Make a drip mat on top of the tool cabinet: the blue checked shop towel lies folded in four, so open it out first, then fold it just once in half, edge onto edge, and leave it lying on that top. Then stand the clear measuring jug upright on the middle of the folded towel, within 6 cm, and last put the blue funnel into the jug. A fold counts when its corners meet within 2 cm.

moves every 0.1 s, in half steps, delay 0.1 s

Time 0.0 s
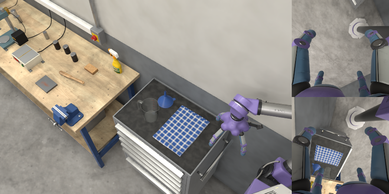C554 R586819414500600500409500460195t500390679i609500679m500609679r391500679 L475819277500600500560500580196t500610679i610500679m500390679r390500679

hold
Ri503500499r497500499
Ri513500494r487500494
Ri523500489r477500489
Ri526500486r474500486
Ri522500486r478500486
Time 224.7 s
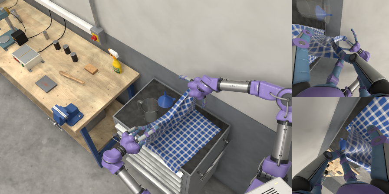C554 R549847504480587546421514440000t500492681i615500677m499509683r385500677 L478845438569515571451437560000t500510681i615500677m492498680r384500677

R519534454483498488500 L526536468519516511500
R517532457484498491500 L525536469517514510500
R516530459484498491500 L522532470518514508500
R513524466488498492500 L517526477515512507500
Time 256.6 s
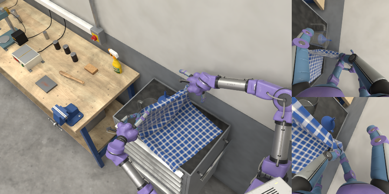C554 R549842512483583553582482555000t500491681i615500677m501507682r385500677 L464841459539520590438434542000t500506680i615500677m489498680r384500677

R515526481496502489500 L517530477505516502500
R516528479493502490500 L517532477505514502500
R516528479493500490500 L516530479505514502500
R515526481495500491500 L515528481505514504500
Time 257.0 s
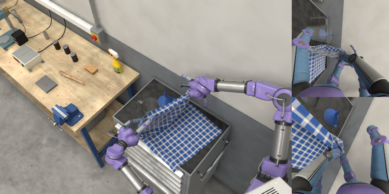C554 R552848507489586550581478554000t500491681i615500677m501507682r385500677 L468848454548518586444431546000t500507680i615500677m489498680r384500677

R514522484497502492500 L512524483505512504500
R509512491498502495500 L508514488
R503504497
L500500500500502500500
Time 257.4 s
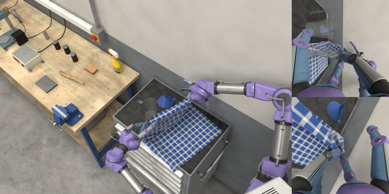C554 R555852504494587548580475554000t500491681i615500677m501507682r385500677 L471852451554516583449428547000t500507680i615500677m489498680r384500677

hold
L500500500
hold
hold
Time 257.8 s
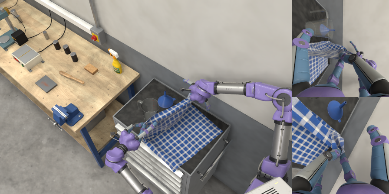C554 R555852504494587548580475554000t500491681i615500677m501507682r385500677 L471852451554516582449428548000t500507680i615500677m489498680r384500677

hold
hold
hold
hold
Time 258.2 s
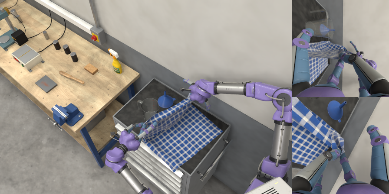C554 R555852504494587548580475554000t500491681i615500677m501507682r385500677 L471853451554517582449428548000t500507680i615500677m489498680r384500677

hold
hold
hold
hold
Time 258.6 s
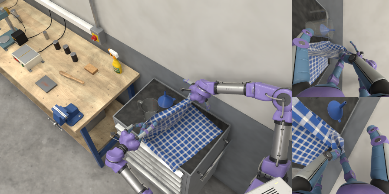C554 R555852504494587548580475554000t500491681i615500677m501507682r385500677 L471853451554517582449428548000t500507680i615500677m489498680r384500677

hold
hold
R501502498 L503502499
R508514493497500497500 L509514489504508502500
R513528486494502495500 L518526480506516505500
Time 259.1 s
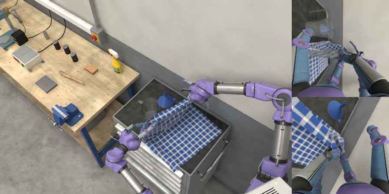C554 R555853504495588548580475555000t500491681i615500677m501507682r385500677 L471853450555516582450428548000t500507680i615500677m489498680r384500677

R517538481493504492500 L522536470510520507500
R521540479491504491500 L526540468512522508500
R521540477491502491500 L526542466512524508500
R521542479491502491500 L526540468514524508500
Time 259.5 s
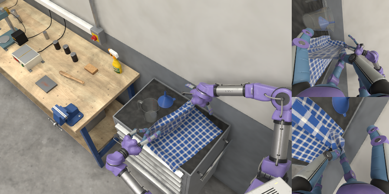C554 R559860499500590543580474554000t500491681i615500677m502507682r385500677 L477860444565514575461422549000t500507680i615500677m489498680r384500677

R521542479492504490500 L526542466515522507500
R520542476492504490500 L528542467515520507500
R520540476492504490500 L527542468515520505500
R521540477493504490500 L527540468517520506500
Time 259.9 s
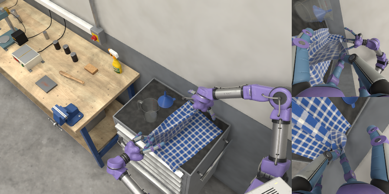C554 R564869494508593537579472554000t500491681i615500677m502507682r385500677 L483869437575510566472415545000t500507680i615500677m489498680r384500677

R521538479493502490500 L525540469518518504500
R521538477493502492500 L527540470518516504500
R519538478491502491500 L526540472518516504500
R519536478493502490500 L526540472518514504500
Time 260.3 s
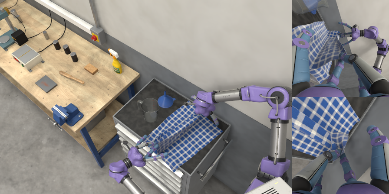C554 R569878489514594532578470554000t500491681i615500677m502507682r385500677 L489877430582504557480409536000t500507680i615500677m489498680r384500677

R519536478494502489500 L524540471518514504500
R521536477493502490500 L524540471518512504500
R521536479493502490500 L524538471519512502500
R519536478493502490500 L524540471519510502500
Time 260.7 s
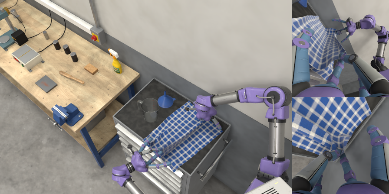C554 R573886485521594527577467555000t500491681i615500677m502507682r385500677 L494886424587499550485404524000t500507680i615500677m489498680r384500677

R516534479495500491500 L523536473519510502500
R516532479495498491500 L522534475517508501500
R518530480495498491500 L522532475517508501500
R517530481495498491500 L522532475517508501500
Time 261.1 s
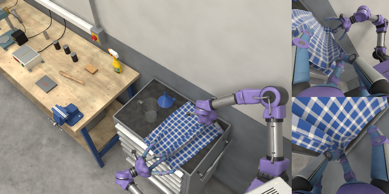C554 R577892481527593524575464556000t500491681i615500677m502507682r385500677 L499892419589494545487402513000t500507680i615500677m489498680r384500677

R515530481495498491500 L522534475516506498500
R515530481495498491500 L521532477516504498500
R515528482497498492500 L519530478515504500500
R513522486498498495500 L517524481513504499500
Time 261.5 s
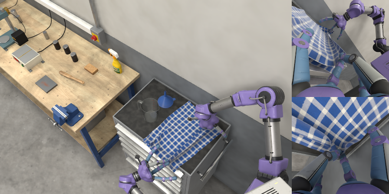C554 R581899476533592521571461559000t500491681i615500677m502507682r385500677 L504900413591488540487401500000t500507680i615500677m489498680r384500677

R507512490497498497500 L509512489
R502504496 L504504495
L500500500
hold
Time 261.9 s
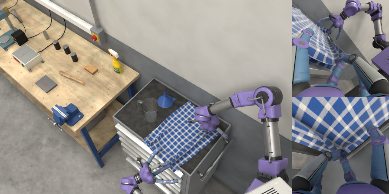C554 R582901474535592520570460560000t500491681i615500677m502507682r385500677 L506902411591486538487401496000t500507680i615500677m489498680r384500677

hold
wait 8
R501500498
R501500494 L497500497502502501500
R500500489 L494500493
